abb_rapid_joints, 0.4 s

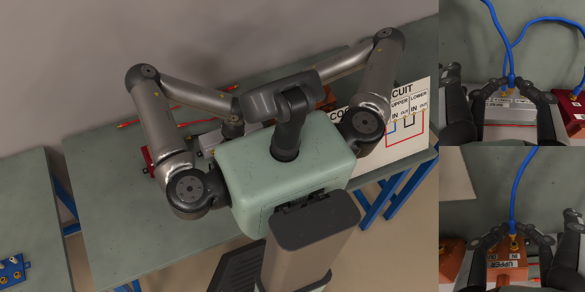R joints 97 51 -125 132 -63 -21 75, 373 -237 51, 9 0 -100, -2 100 0, 8, tips 0 -13 145, 23 89 139, 0 13 146, -23 89 139. L joints 103 6 -117 127 -64 -9 117, 343 18 95, 9 0 -100, -1 100 0, 8, tips 0 13 145, 23 -89 139, 0 -13 146, -23 -89 139. Torso joints 820. Base. Camera -373 297 1372, 52 -17 -84, -37 -93 -4
T_ROB_R: MoveAbsJ [96.6,50.6,-124.5,131.6,-63.3,-20.7,74.8], vmax, fine, tool0;
T_ROB_R: g_MoveTo 7.7;
T_ROB_R: Set_thumb [0.0,-12.9,144.6];
T_ROB_R: Set_index [23.0,89.5,138.9];
T_ROB_R: Set_middle [0.0,12.5,146.1];
T_ROB_R: Set_ring [-23.0,89.5,138.9];
T_ROB_L: MoveAbsJ [102.9,6.3,-116.8,126.8,-64.4,-9.0,117.0], vmax, fine, tool0;
T_ROB_L: g_MoveTo 7.6;
T_ROB_L: Set_thumb [0.0,12.7,144.8];
T_ROB_L: Set_index [23.0,-89.2,139.4];
T_ROB_L: Set_middle [0.0,-12.6,146.2];
T_ROB_L: Set_ring [-23.0,-88.5,138.9];
Set_torso [819.9];
Set_base [0.0,0.0,0.0];

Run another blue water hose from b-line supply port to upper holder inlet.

T_ROB_R: MoveAbsJ [96.2,50.8,-124.7,131.2,-62.8,-21.1,74.1], vmax, fine, tool0;
T_ROB_R: g_MoveTo 0.0;
T_ROB_R: Set_thumb [0.0,-4.2,141.2];
T_ROB_R: Set_index [23.0,88.7,139.2];
T_ROB_R: Set_middle [0.0,-2.2,139.4];
T_ROB_R: Set_ring [-23.0,88.7,139.2];
T_ROB_L: MoveAbsJ [102.5,5.8,-116.9,126.4,-64.4,-9.1,116.9], vmax, fine, tool0;
T_ROB_L: g_MoveTo 0.0;
T_ROB_L: Set_thumb [0.0,3.2,141.0];
T_ROB_L: Set_index [23.0,-88.3,139.0];
T_ROB_L: Set_middle [0.0,2.7,139.7];
T_ROB_L: Set_ring [-23.0,-88.6,138.8];
Set_base [0.1,0.0,0.0];
